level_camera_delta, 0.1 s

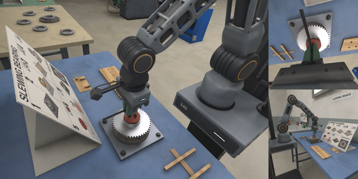R 18 366 349, 0 100 5, -54 -4 84, 5. Base. Camera 482, 5 63 77, 100 -8 0

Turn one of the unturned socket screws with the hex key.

R501500500500500500496 B500500500
